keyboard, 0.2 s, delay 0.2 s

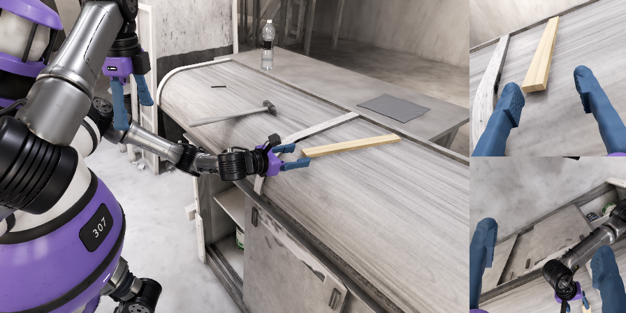R -209 274 574, 0 100 0, 19 0 98, 100. L 176 475 710, 88 15 45, 45 7 -89, 56. Camera 1091, 0 56 83, 100 0 0

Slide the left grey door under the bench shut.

L> a32 f31 s7 q1 l1
